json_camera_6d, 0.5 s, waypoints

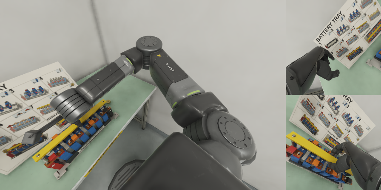R -289 122 425, -5 67 74, -84 -43 34, 20, tips 16 30 124, 24 65 125, 7 65 125, -10 43 56, -22 42 51. L -526 188 227, -4 67 74, 64 59 -50, 24, tips 15 -19 124, 15 -74 125, 6 -43 74, -10 -40 66, -21 -39 59. Base. Head -42 45. Camera 531, 5 -67 -74
{"right": {"position": [-0.289, 0.122, 0.425], "rotation": [-0.546, 0.601, -0.584, -0.836, -0.433, 0.337], "gripper": 0.020, "thumb": [0.016, 0.030, 0.124], "index": [0.024, 0.065, 0.125], "middle": [0.007, 0.065, 0.125], "ring": [-0.010, 0.043, 0.056], "little": [-0.022, 0.042, 0.051]}, "left": {"position": [-0.526, 0.188, 0.227], "rotation": [0.771, -0.451, 0.451, 0.636, 0.588, -0.500], "gripper": 0.024, "thumb": [0.015, -0.019, 0.124], "index": [0.015, -0.074, 0.125], "middle": [0.006, -0.043, 0.074], "ring": [-0.010, -0.040, 0.066], "little": [-0.021, -0.039, 0.059]}, "base": [0.000, 0.000, 0.000], "head": [-0.732, 0.787]}

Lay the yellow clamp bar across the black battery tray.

{"right": {"position": [-0.290, 0.124, 0.427], "rotation": [-0.546, 0.596, -0.589, -0.836, -0.429, 0.342], "gripper": 0.005, "thumb": [0.019, 0.055, 0.115], "index": [0.022, 0.052, 0.121], "middle": [0.006, 0.053, 0.120], "ring": [-0.010, 0.043, 0.056], "little": [-0.021, 0.041, 0.052]}, "left": {"position": [-0.527, 0.188, 0.227], "rotation": [0.771, -0.451, 0.451, 0.636, 0.588, -0.500], "gripper": 0.024, "thumb": [0.015, -0.020, 0.124], "index": [0.015, -0.074, 0.125], "middle": [0.006, -0.043, 0.074], "ring": [-0.010, -0.041, 0.065], "little": [-0.021, -0.039, 0.059]}, "base": [0.000, 0.000, 0.000], "head": [-0.729, 0.787]}
